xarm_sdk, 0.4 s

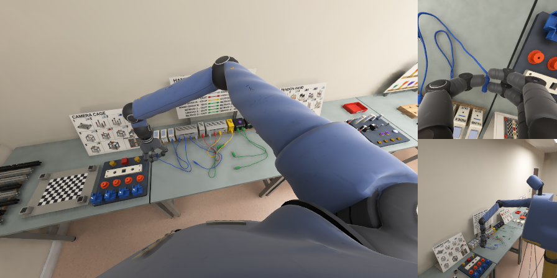R 638 209 106, -4 0 -100, -24 97 1, 2, tips 0 -15 158, 15 10 160, -15 11 161. Base. Head -12 52. Camera 132 -17 878, 60 -13 -79, -21 -98 0
arm.set_servo_cartesian([637.9, 208.8, 105.6, 179.5, -2.4, -165.9])
arm.set_gripper_position(14)
arm.move_thumb(0.0, -14.6, 158.5)
arm.move_index(15.2, 10.0, 160.2)
arm.move_middle(-15.2, 10.7, 160.6)
base.move(0.0, 0.0, 0.0)
head.move(-11.9, 52.0)

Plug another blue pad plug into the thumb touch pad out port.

arm.set_servo_cartesian([693.3, 222.8, 97.7, 179.4, -2.8, -170.0])
arm.set_gripper_position(0)
arm.move_thumb(0.0, -8.6, 155.5)
arm.move_index(15.2, 5.4, 157.8)
arm.move_middle(-15.2, 6.0, 158.3)
